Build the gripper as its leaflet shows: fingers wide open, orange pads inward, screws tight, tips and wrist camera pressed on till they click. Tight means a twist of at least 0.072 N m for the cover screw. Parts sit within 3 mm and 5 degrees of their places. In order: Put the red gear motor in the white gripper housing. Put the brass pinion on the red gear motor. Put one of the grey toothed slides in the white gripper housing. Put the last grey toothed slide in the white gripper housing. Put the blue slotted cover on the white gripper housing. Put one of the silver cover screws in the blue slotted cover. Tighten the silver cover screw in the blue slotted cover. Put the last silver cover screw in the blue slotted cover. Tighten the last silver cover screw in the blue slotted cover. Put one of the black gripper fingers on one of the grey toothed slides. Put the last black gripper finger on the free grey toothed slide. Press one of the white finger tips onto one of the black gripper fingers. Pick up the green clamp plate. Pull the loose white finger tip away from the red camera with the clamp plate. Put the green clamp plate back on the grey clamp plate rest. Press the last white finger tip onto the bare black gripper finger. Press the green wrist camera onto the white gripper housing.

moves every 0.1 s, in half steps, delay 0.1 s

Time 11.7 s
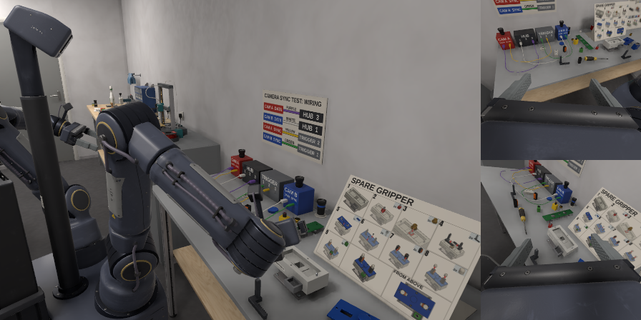C517 R522591405524541588593464491110e450530390 L368575539589543514513506401110e329536455

hold
R500494500 L500494500
R500482500e500482500 L500482500e500482500
R498466501e500464500 L498466501e500464500
R498452501e497454499 L498454501e500454500
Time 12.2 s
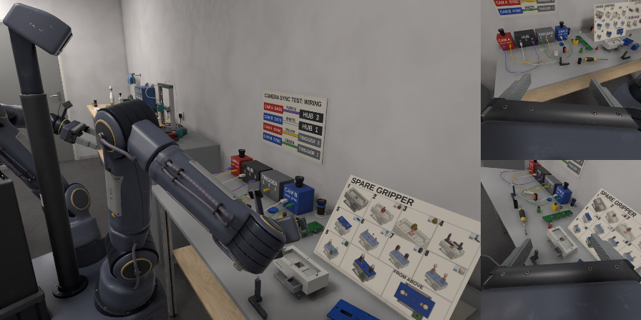C517 R522588404524541588593464491110e450529390 L368572539589543514513506401110e329535455

R500444500e490456495 L500446500e499456498
R500446500e492456496 L500448500e499456498
R501456502e500458500 L501456502e500456500
R501458502e501458502 L501458502e501458502
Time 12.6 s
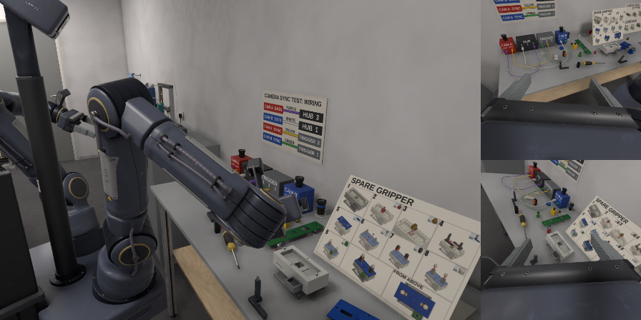C517 R522577404524541588593464491110e449519389 L368562539589543514513505401110e329525455

R501458502e501458502 L501458502e500458500
R498468501e508458505 L498470501e499458503
Re513470506 L498484501e499470503
hold
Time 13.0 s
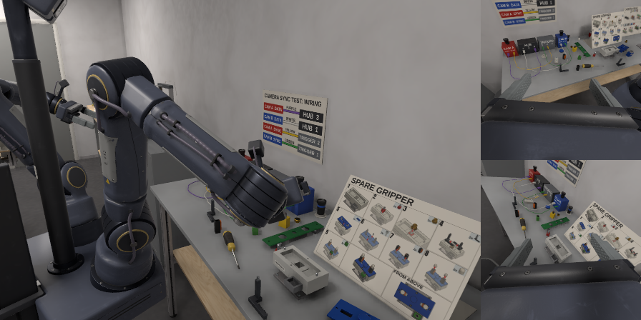C517 R522570404524541588593464491110e449510390 L368554539589543514513506401110e329516455

hold
hold
hold
R502510516497506503460
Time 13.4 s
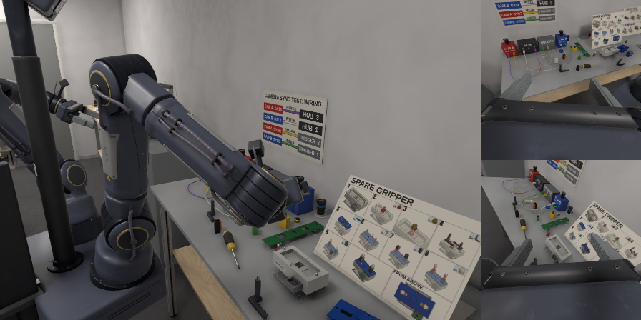C517 R522570405524541588593464491110e450509390 L368554539589543514512506401110e329515456

R507524531496512506460 L500500500
R521538544493518509460
R538550545490524512500
R558558540489526515463
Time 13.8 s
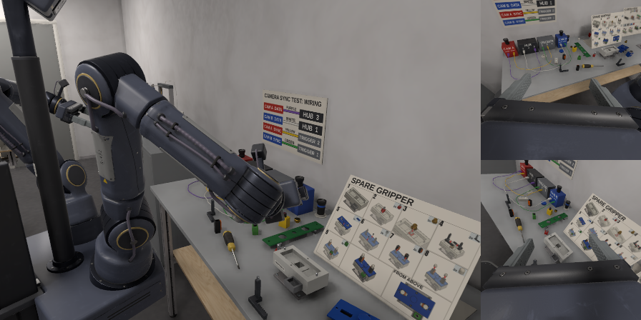C517 R525576411530545584593469483096e446509388 L368554539589543514513506401110e329515455

R572560533489528515500
R578560533489530517500
R574556538489530517500
R548546559491530516500
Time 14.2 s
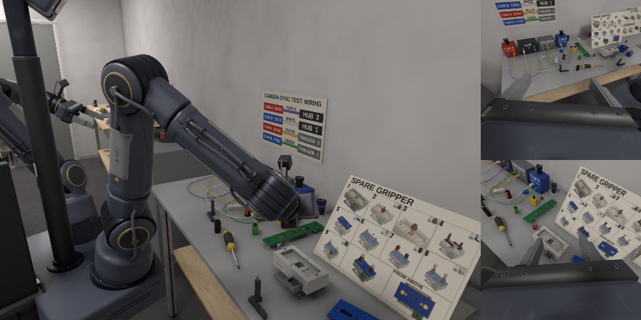C517 R540589419540556573592478466066e455509393 L368554539589543514513506401110e329515455

R522536577491528516500
R496524591493526515500
R477514594494522513500
R467510594496518512500
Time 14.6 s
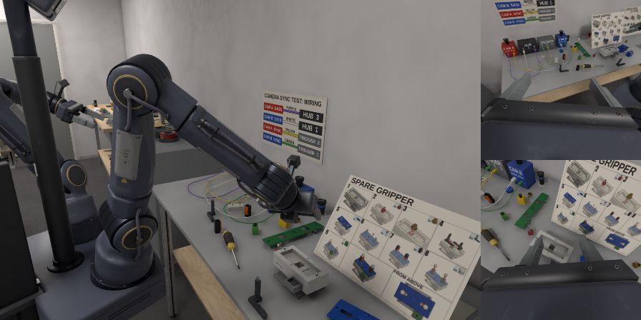C517 R543596436546565561586486450066e457509394 L368554539589543514513505401110e329515455

R463510595498516511500
R463516591497516510500
R466526585497516510500
R471542581498514511500
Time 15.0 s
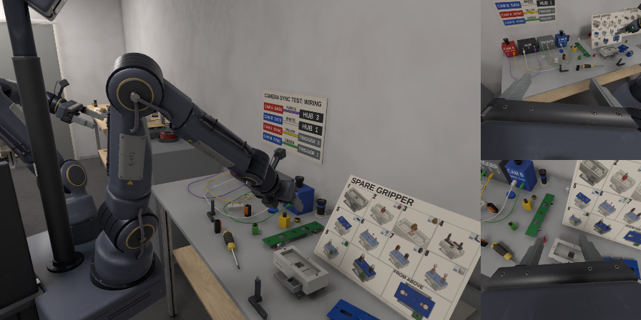C517 R536600455547570554580491441066e455510392 L368554539589543514513505401110e329515455

R476556577500514511500
R482564560499512509500
R489564540499510509500
R496568529500508506500
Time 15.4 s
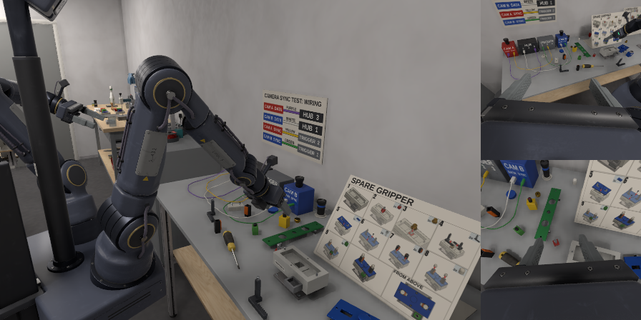C517 R531612470547574548575496434066e465510403 L368554539589543514513505401110e329515455

R499578526500506504500
R502590523500506506500
R502584523502506506500
R503574518
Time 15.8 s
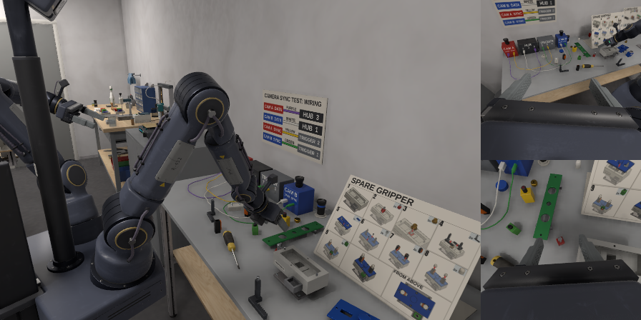C517 R531629475546576546572499430066e482518408 L368554539589543514512505401110e329515455

R500554513501502502500
R498534505e526524518
R496516501e511510513
Re504502505
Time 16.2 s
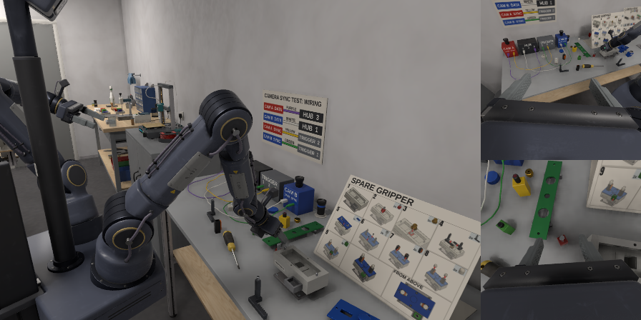C517 R532640478545577545570500429066e494527412 L369554539589543514512505401110e329515455

hold
hold
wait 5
R505508502500502500463
R508518505
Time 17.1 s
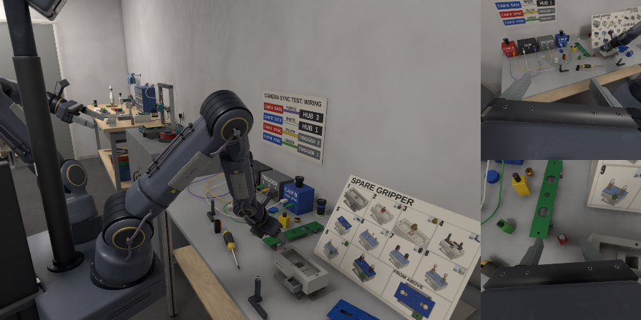C517 R532640478546577545570500429066e494528412 L368554539589543514512505401110e329514455

R512530508
R512534508
R512534508
R508526505
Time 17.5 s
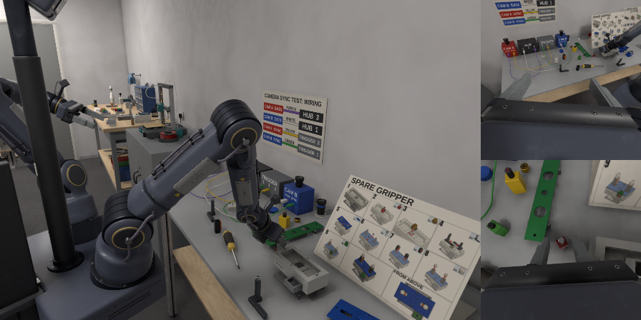C517 R534646480546577545570500428034e499533415 L369554539589543514512505401110e329514455

R503518503
R501510502
hold
hold
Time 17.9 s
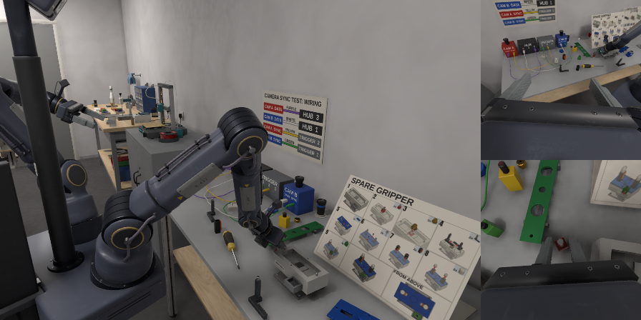C517 R535650480546577545570500428029e503537416 L369554539589543514512505401110e329514455

hold
R498498501500500500471
hold
R499498498
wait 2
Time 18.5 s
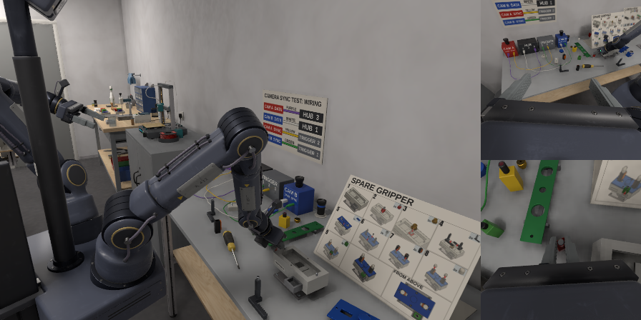C517 R535650481546577545570500428012e503537416 L369554539589543514512505401110e329514455

hold
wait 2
R500478500
R499456498
R499432496500504500500
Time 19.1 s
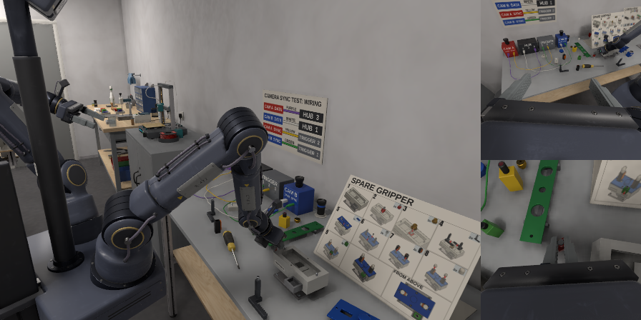C517 R536649481546577545570500428011e502536416 L369554539589544514512505401110e329514455

R501416491499510498500
R505406479499518498500
R509414462500524500500
R518442444500530500500
